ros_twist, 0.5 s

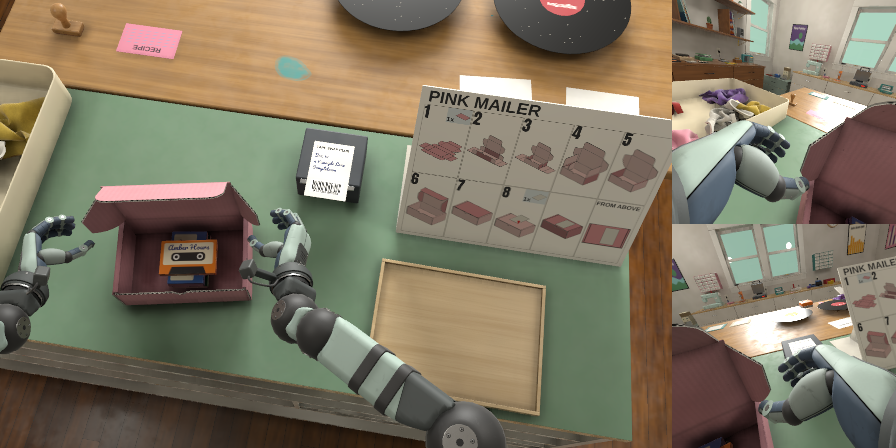R 611 -147 147, 52 67 -53, 78 -63 -3, 41, tips 13 13 105, 18 68 104, 3 65 105, -11 66 102. L 598 158 147, 59 -61 -53, -70 -71 3, 41, tips 12 -13 104, 18 -68 105, 4 -65 106, -11 -66 102. Base. Camera 224 -263 1100, 38 0 -92, 1 -100 1

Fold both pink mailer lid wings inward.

right_twist: {linear: {x: 0.040, y: -0.017, z: 0.024}, angular: {x: 0.04, y: -0.07, z: 0.62}}
right_gripper: {position: 0.040}
right_thumb: {thumb_x: 0.000, thumb_y: 0.000, thumb_z: 0.000}
right_index: {index_x: 0.000, index_y: 0.000, index_z: 0.000}
right_middle: {middle_x: 0.000, middle_y: 0.000, middle_z: 0.000}
right_ring: {ring_x: 0.000, ring_y: 0.000, ring_z: 0.000}
left_twist: {linear: {x: 0.028, y: 0.033, z: 0.025}, angular: {x: -0.04, y: -0.08, z: -0.60}}
left_gripper: {position: 0.040}
left_thumb: {thumb_x: 0.000, thumb_y: 0.000, thumb_z: 0.000}
left_index: {index_x: 0.000, index_y: 0.000, index_z: 0.000}
left_middle: {middle_x: 0.000, middle_y: 0.000, middle_z: 0.000}
left_ring: {ring_x: 0.000, ring_y: 0.000, ring_z: 0.000}
cmd_vel: {linear: {x: 0.000, y: 0.000}, angular: {z: 0.000}}
